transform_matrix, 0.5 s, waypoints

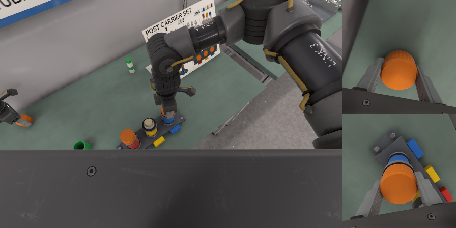R 395 14 140, -1 0 -100, -97 -23 1, 53. L 396 710 19, 0 0 -100, -60 -80 0, 53. Base. Camera 110 0 719, 41 0 -91, 0 -100 0
right matrix: 0.235 -0.972 -0.006 0.395 -0.972 -0.235 -0.005 0.014 0.003 0.007 -1.000 0.140; gripper: 0.053
left matrix: 0.800 -0.600 -0.003 0.396 -0.600 -0.800 0.003 0.710 -0.004 -0.001 -1.000 0.019; gripper: 0.053
base: 0.000 0.000 0.000

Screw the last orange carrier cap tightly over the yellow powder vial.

right matrix: -0.746 -0.666 -0.003 0.396 -0.666 0.746 0.000 0.015 0.002 0.002 -1.000 0.140; gripper: 0.063
left matrix: 0.800 -0.601 -0.004 0.396 -0.601 -0.800 0.003 0.711 -0.005 0.000 -1.000 0.020; gripper: 0.043
